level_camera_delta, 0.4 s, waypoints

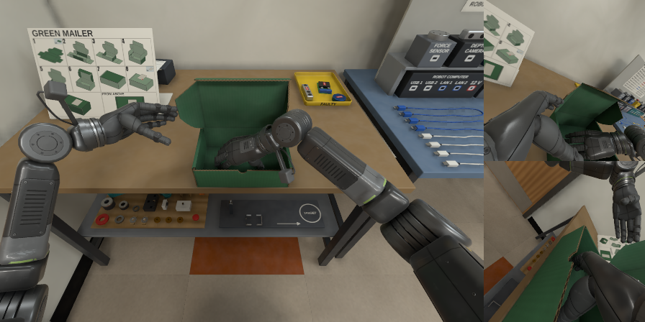R -5 470 416, -5 93 35, -100 -3 -7, 96, tips 12 -17 121, 18 105 124, 4 106 125, -12 107 122, -28 104 102. L -170 305 407, 94 34 8, 9 0 -100, 96, tips 15 12 123, 20 -106 124, 4 -106 125, -12 -107 122, -28 -103 103. Base. Head 0 37. Camera 1261, 0 73 69, 100 0 0

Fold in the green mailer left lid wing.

R500511498498499500496t509512504i507503499m500500500r500500500 L547500487500485500500t500500500i501501501m500500500l500499499 B500500500
